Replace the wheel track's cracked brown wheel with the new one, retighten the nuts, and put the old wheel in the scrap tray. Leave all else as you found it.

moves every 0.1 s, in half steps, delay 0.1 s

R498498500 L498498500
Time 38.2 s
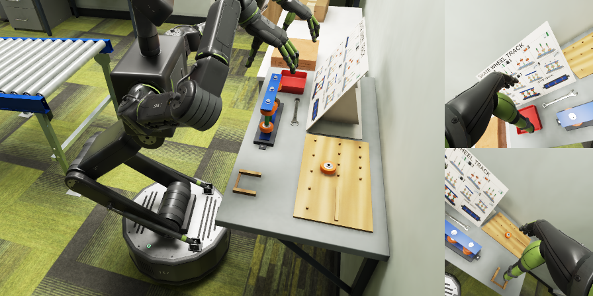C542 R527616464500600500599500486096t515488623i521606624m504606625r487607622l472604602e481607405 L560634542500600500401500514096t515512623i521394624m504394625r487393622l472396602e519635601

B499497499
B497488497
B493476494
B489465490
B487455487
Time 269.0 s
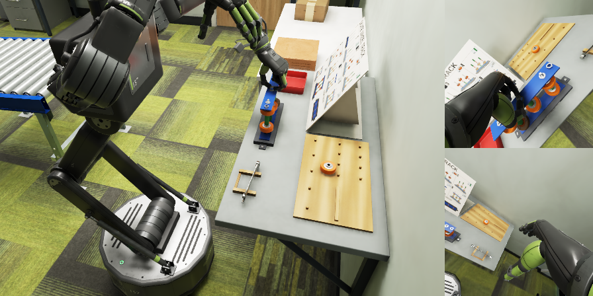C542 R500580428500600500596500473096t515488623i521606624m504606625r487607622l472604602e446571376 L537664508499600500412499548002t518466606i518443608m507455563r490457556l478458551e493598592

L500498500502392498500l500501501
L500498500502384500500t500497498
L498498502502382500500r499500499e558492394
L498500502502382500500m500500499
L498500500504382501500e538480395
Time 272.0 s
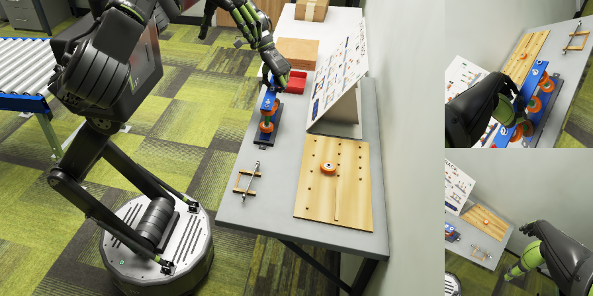C542 R500580428500600500596500473096t515488623i521606624m504606625r487607622l472604602e446571376 L537664507500600501439500579011t517471606i517434608m507457574r490460566l479461559e491593592

L500498498500566500500e509558506
L498498498500572500500e517564495
L496498497500574500500e523560483
L494498497500586500500
L494498497500604500500
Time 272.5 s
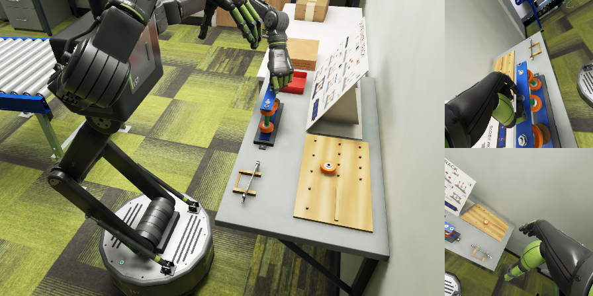C542 R500580429500600500596500473096t515488623i521606624m504606625r487607622l472604602e446570376 L537664507500600501500499600011t517471606i517434608m507457574r490460566l479461559e495607591

L497498495500616500500
L495500495500618500500
L494498497500618500500e552502403
L494498499502616500500e542490402
L494496501502618498500
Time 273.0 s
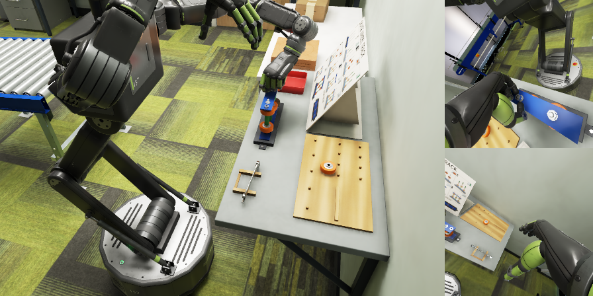C542 R500580428500600500596500473096t515488623i521606624m504606625r487607622l472604602e446570376 L537664506500600499587501549011t517471606i517434608m507457574r490460566l479461559e508612571

L494496501503618496500e526476413
L496498501503616496500e517446422
L497496504505616497500e509436433
L499496506504584499500
L499494504502536500500
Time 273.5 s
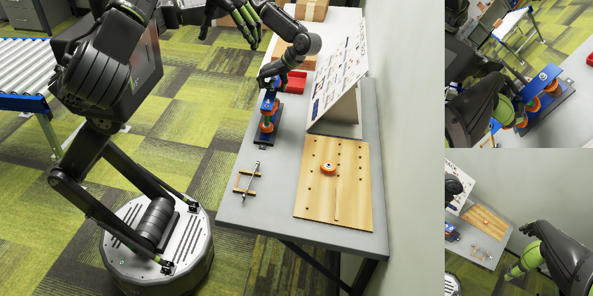C542 R500580428500600500596500473096t515488623i521606624m504606625r487607622l472604602e446571376 L535664506500600499585500448011t517471606i517434608m507457574r490460566l479461559e514603551

hold
hold
hold
hold
L498496500500500498500
Lt500495500i500505500
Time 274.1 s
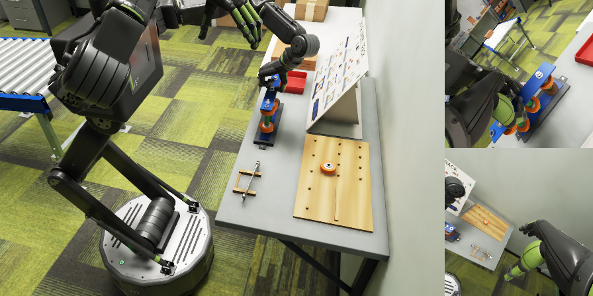C542 R500580428500600500596500473096t515488623i521606624m504606625r487607622l472604602e446570376 L536664507500600500581500441011t517471606i517434608m507457574r490460566l479461559e514602549

hold
Li501506500
hold
Lt500499500
Lt500502500i500501499
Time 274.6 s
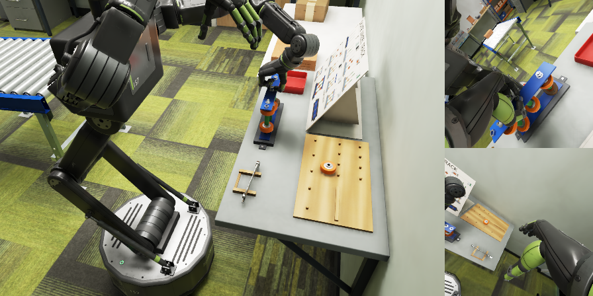C542 R500580428500600500596500473096t515488623i521606624m504606625r487607622l472604602e446570376 L536664507500600500581500441003t517467607i518440608m507457574r490460566l479461559e514601549

Lt500501499i500503498m500500499r500500499
Lt501498498i501506497m500500497r500500497l500499498
L498498500500492500500t501496497i501507497l501500497e501498496
L498498498500452500500m500500497r500500497l501500497e499500508
L501498496500408500500t500495498i501506497m500500497r500500497l501500497
L502498498498388500500m500500497r500500497e492510551
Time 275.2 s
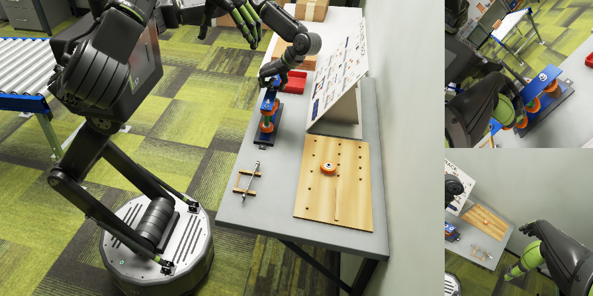C542 R500580428500600500596500473096t515488623i521606624m504606625r487607622l472604602e446570376 L535664507500600500593500463002t518466605i518442607m507457570r490460563l479461556e514601550

L502498498498384500500m500500497r500500497l500500498
L503498496498382500500i501507497m500500497r500500497l500500498e477504581
L503496494498382498500m500500497l500500498
L505496495500382498500e458494592
L504496499498384500500m500500497r500499498l500499499
